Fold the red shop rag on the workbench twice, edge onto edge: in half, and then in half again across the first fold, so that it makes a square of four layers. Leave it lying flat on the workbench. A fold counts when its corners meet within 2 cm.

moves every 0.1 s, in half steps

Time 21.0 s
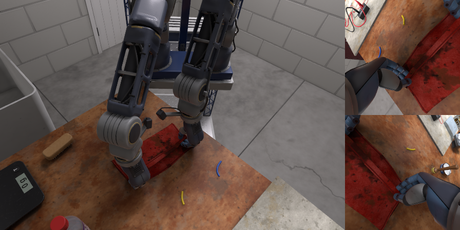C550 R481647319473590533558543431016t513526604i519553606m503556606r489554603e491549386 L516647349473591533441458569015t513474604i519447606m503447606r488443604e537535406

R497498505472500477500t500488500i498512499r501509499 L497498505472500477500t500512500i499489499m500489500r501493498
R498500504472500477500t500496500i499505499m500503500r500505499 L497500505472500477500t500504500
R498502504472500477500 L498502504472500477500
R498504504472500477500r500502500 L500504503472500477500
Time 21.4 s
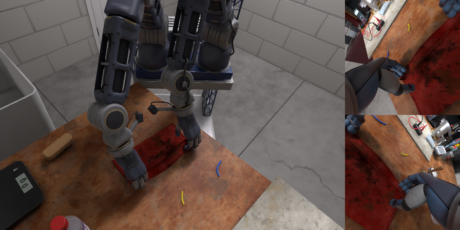C550 R481648319490599513564516424038t513514604i517564605m503564605r489564602e478544391 L516648349490599512436484575037t513486605i518436605m503436606r489436602e522534414

R498502504472500477500 L498502504472500477500e425518534
R497498502473500475500 L499498506472500477500
R497494502474498477500 L501496504472500477500
R501492494476498483500 L506494498477498480500
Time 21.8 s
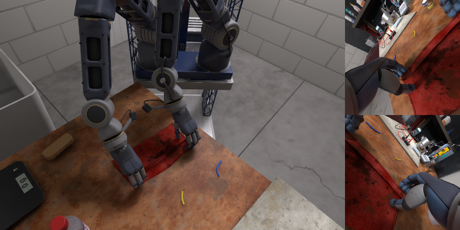C550 R481648318508599492564489424037t513515605i517564605m503564605r489565602e458545396 L517648348507599491436512576037t513485605i518436605m503436606r489436602e506539422

R509496485483500488500 L514494489485498487500
R518498478492500493500 L522498483492500493500
R522498476 L524500479
R522498473 L526498477
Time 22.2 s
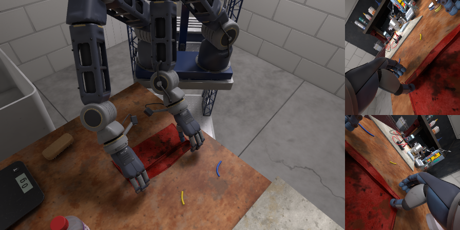C550 R484647313513598485563480425037t513515605i517564605m503564605r489565602e454549394 L521647344514598484437521575037t513485605i518436605m503436606r489436602e501542422

R519498475 L525498480
R512498480 L522498486
R506498488 L512500493
R502502496 L506502498
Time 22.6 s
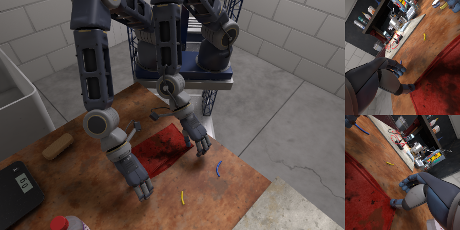C550 R487647309513598485563480425037t513515605i517564605m503564605r489565602e456551391 L525647341514598484437521575037t513485605i518436605m503436606r489436602e502543419

R502504499 L504504502
R501496502 L501496502
R501478502501500502500 L501480502501500502500
R501462502507500505500 L501462502507500505500
